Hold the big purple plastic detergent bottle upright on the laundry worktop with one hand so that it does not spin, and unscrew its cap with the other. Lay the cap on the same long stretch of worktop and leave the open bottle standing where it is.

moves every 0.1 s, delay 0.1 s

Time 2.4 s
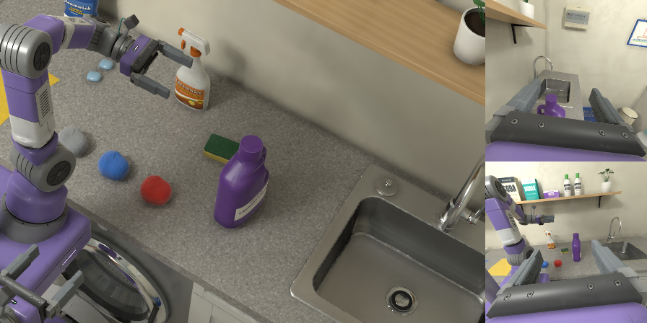C553 R455826428552507585585490448094e368795419 L505836555589507455455506411094e426790524

hold
R503504504 L503502499506503499500
R509510511499500501500 L506505497515508498500
R516518520498501502500 L511510495525515495500
R521524527498501502500 L515514494534520492500
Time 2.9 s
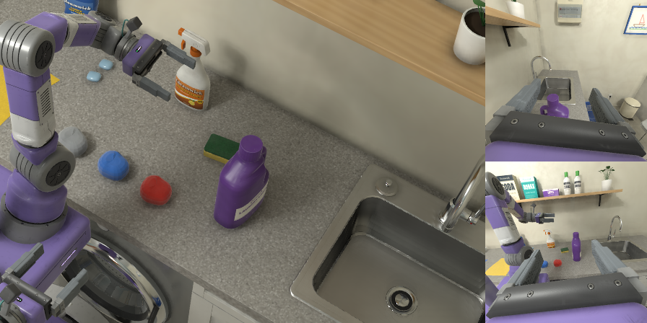C553 R458829431552508585585491448094e369795419 L506838554586512450448521417094e427790526

R525528532497501503500 L517515493539524489500
R526531533497501503500 L517516493540528487500
R526532533497501503500 L516516494538530485500
R527531533497501503500 L516516494536531483500
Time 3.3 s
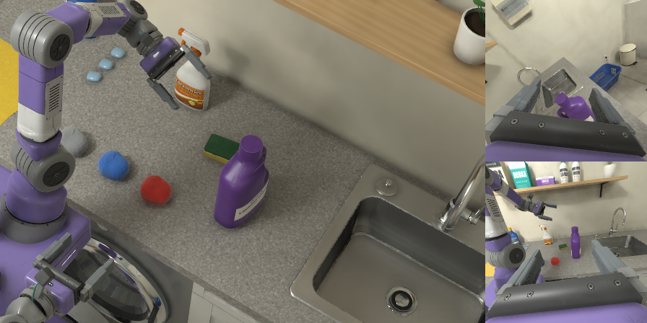C553 R469842445553513584585492448094e376795416 L513844551566532432434567467094e434792535

R527531534497502504500 L516515495535532482500
R527531534497502504500 L516515495533534481500
R527531533497502503500 L515515496530536480500
R527532533497502503500 L515515496528537479500
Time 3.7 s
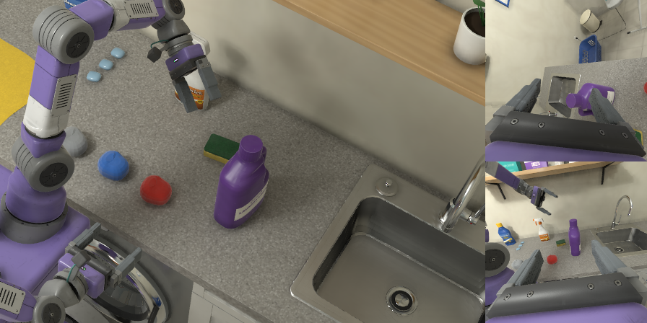C553 R481855459553520582584495447094e390796411 L520851548542553426459584536094e444795542

R527532534497501503500 L515515497526538479500
R527531534497501503500 L515514497525539479500
R527531533497502503500 L516514497523540479500
R527531533497502503500 L516514498522541479500
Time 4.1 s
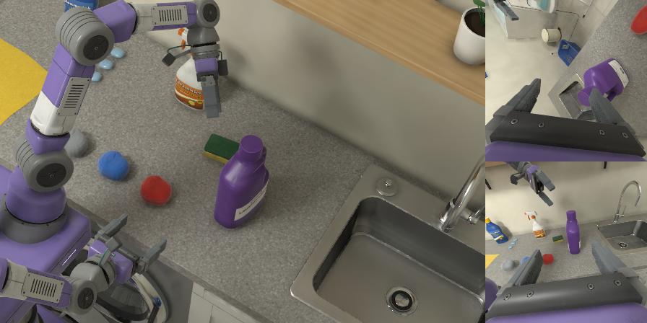C553 R493869474553526581584496446094e409800410 L527857547520570432518566573094e454799546

R528531533497502502500 L515514499520542480500
R528530533497502502500 L515514499519543481500
R527530534497502503500 L516514500518544482500
R527531534497502503500 L517513500517545483500
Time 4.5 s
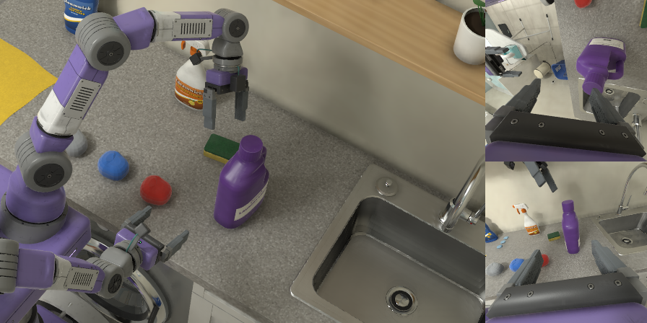C553 R505882488554531578583498444094e429807414 L534864546504585448578531555094e463803547

R528531533497502503500 L517512500516546485500
R528531533497502503500 L517512500516546486500e515508499
R528530533497502503500 L518512500515547487500
R527530533497502502500 L518512501515547488500
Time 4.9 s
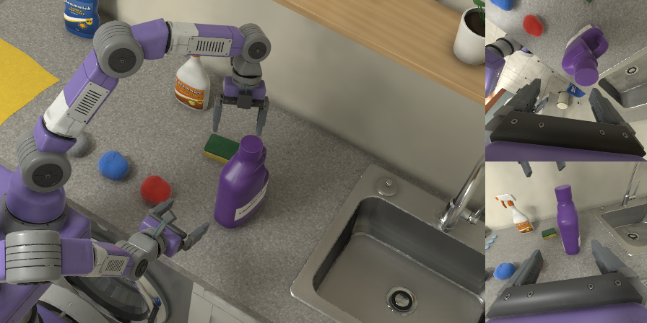C553 R517896503553538576582499443094e445817425 L541869546495595470600503493094e471807546

R526529532497502502500 L518512500515546489500
R525528529497502502500 L517511500514544491500
R521522523498502502500 L514508500511536494500
R516516517 L510506500509526496500
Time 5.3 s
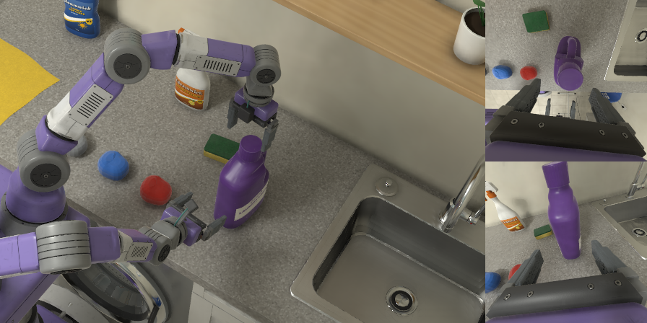C553 R528909516553543573581500441094e456829438 L549874546498600493573497432094e476809544

R510509510499501500500 L506503501506516498500
L502501500
hold
hold
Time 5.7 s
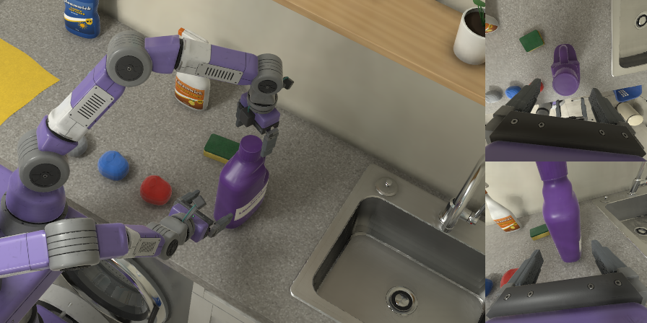C553 R531912520554544572580500440094e459834442 L551875546500600501558501419094e477810543

hold
R501500500
R502501502 L500502500
R506505508 L499512500
R510510516 L498521500
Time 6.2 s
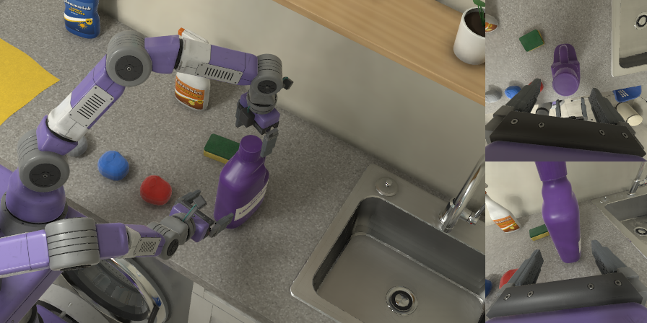C553 R532912520554544572580500440094e459834443 L551876546500600500559500419094e477810543

R515514523500500501500 L499525500
R517515526 L500524500499500499500
R516514523 L500520500
R514512520 L499514500500500500500
